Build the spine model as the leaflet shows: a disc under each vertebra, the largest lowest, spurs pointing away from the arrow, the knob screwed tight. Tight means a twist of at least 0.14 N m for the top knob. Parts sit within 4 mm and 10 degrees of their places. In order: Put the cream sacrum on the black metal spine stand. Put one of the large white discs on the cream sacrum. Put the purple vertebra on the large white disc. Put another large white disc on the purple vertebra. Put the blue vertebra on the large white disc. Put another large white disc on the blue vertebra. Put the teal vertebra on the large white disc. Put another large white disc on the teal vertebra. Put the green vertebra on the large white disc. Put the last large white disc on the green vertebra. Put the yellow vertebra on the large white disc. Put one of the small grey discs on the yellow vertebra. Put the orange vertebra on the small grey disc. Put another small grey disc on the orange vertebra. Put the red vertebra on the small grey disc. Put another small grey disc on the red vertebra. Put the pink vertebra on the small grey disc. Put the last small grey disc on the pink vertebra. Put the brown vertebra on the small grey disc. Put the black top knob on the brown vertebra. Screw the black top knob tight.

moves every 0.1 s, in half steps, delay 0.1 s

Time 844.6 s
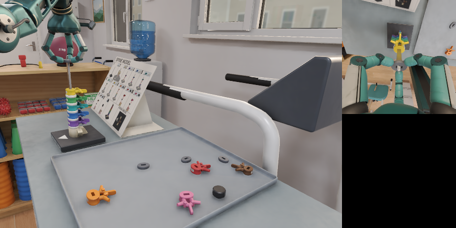C518 R420519443500600501522501403028t500478636i519511636m481511637e413495370

R500506500
R500504500
hold
hold
hold
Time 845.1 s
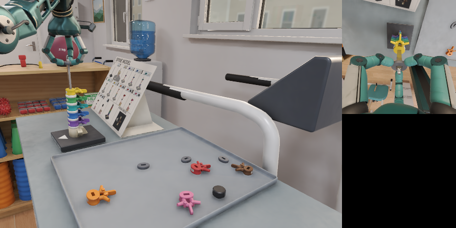C518 R420521443500600501522501403028t500478636i519511636m481511637e413496369

R499504498
R499508498
R500514500
R500520500
R500522500
R502524499
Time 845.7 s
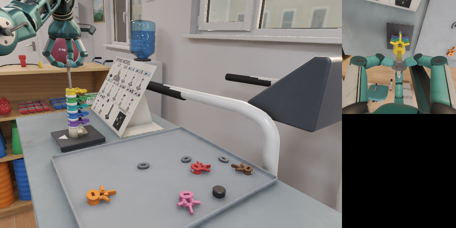C518 R420524443500600501522501403028t500478636i519511636m481511637e413497368

R502524499
R500524500
R500524500t500501500i498499499m503499498
R501524497
R501516497
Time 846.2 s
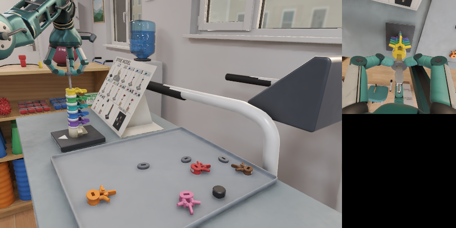C518 R420530443500600501522500403028t500478636i519511636m481511637e413499366

R500510500
hold
hold
hold
Rt500499501i500500501m500500501
Rt500487510i512507511m489507511
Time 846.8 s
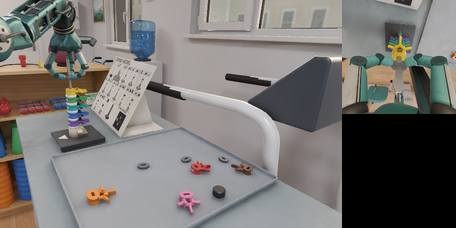C518 R420533443500600501522501403028t500478636i519511636m481511636e412500365

Rt500467517i532519518m468519518
Rt500451515i545526515m455526515
Rt500455507i542524506m458524506
Rt500469500
Rt500485498i512507498m488507498
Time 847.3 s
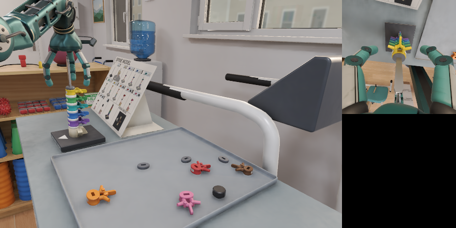C518 R420533443500600501522501403123t500431655i561535655m439535655e412500365

Ri504503498m495503498
Rt500497499i502501499m498501499
R506498498
R513494495t500500499
R531490490t500501500
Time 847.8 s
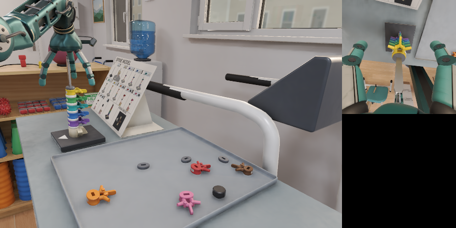C518 R421532443500600501522501403148t500415652i573542653m427542653e413500365

R549486483
R549488483
hold
R506498498
hold
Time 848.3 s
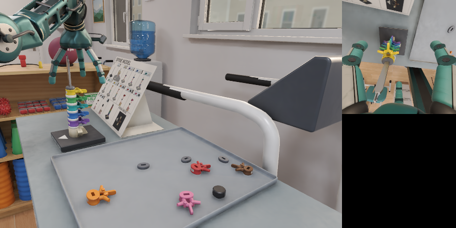C518 R430530440500600501522501403148t500416652i573542652m427542653e417499364

R498500501
hold
R507500497t500503500i498499500m502499500
R537502486t500509500i493496500m507496500
R568506470t500512500i490494500m510494500
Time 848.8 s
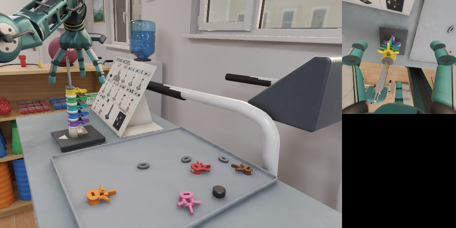C518 R430530440500600501522501403148t500417653i572542653m428542653e417499364

R573518451500502500500t500510500i490494500m510494500
R559530435500504500500t500508500i491495500m509495500
R540538425498506501500t500505500i490494500m509495500
R527542419498506501500t500505500i490494500m510494500
R522544417500506500500t500505500i490494500m510495500
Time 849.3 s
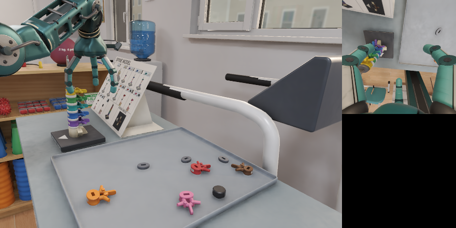C518 R444534428500600501521501402121t500431653i559534653m441534653e423505354

R520544418500506500500t500507500i490494500m510494500
R520542418499506498500t500508500i490494500m510494500
R521544415497506499500t500508500i490494500m510494500
R521542415498506501500t500508500i490494500m510494500
R520542418t500509500i490494500m510494500
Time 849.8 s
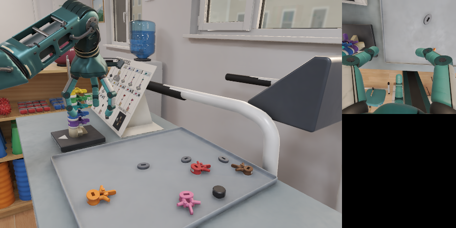C518 R451547404500600501514501401088t500442653i543525653m457525653e419515335

R520542418500506500500t500509500i489494500m511494500
R520542418500506500500t500510500i489494500m511494500
R520542418498506501500t500512500i495497500m506497500
R521544419497506499500t500512500i495497500m505497500
R520548422499506498500t500513500m503498500
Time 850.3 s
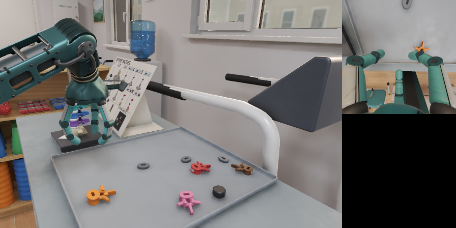C518 R456558382500600501510501400057t500456653i529516653m471517653e412519320

R517552427499506498500t500503499i495497498m505497498
R514554437t500511496i483490493m517490493
R512550448498502501500t500504500i499500500m501500500
R510538464500502500500t500508498i494496498m506496498
R507524478t500497502i508505503m492505503
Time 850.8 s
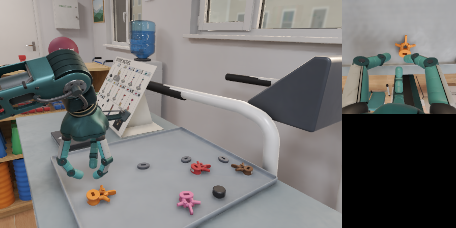C518 R460571364500600501505501400029t500471651i517510649m483510649e405520312

Rt500499501
R499502498
hold
hold
hold
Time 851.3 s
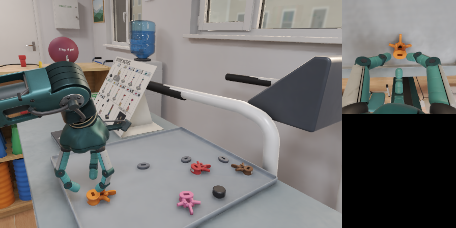C518 R461575361500600501505501400041t500471652i525514652m475514652e404520311

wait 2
R502502499t500498500i502501500m498501500
R502506499498502501500
R502510499
R502512499
R502512499
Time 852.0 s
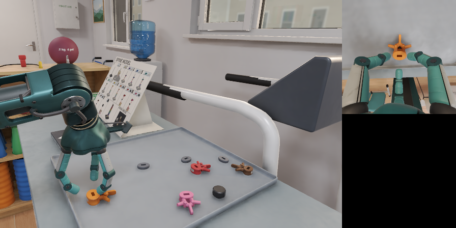C518 R461576361500600500504500400045t500469652i527515652m473515652e404520312

R500510500
R500512500
R499512498500502500500
R502512499
R500512500
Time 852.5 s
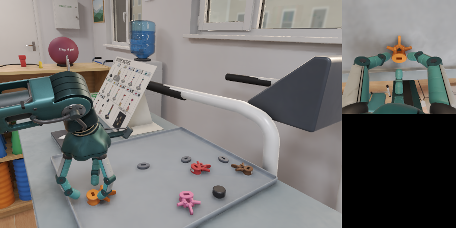C518 R461579361500600500503500400045t500469652i527516652m473516652e404520312

R500512500
R500512500
R500512500
R500510500
R500510500
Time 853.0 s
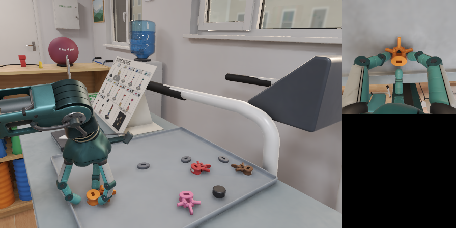C518 R462582361500600500503500400045t500469652i527516652m473516652e404520312

hold
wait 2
Rt500505500i496498500m503498500
hold
Rt500505500
Rt500505500i496498500m503498500
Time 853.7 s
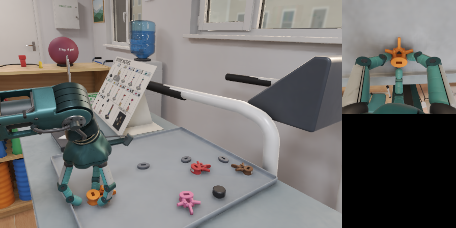C518 R462583361500600500503500400040t500472652i525514652m475514652e404520312

Rt500505500i496498500m503498500
Rt500505500i496498500m503498500
Rt500499500i501500500m503498501
Rm503498501
Rm504498500
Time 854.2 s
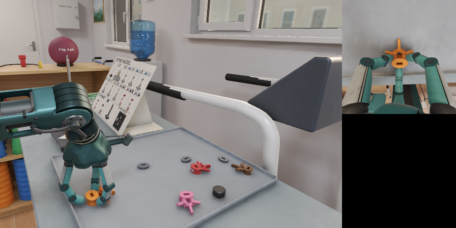C518 R462583361500600500503500400033t500476653i523513653m479512652e404520312

Rm505497500
Rm505497500
Rm502499500
Rt500504498i495497498m504498497
hold
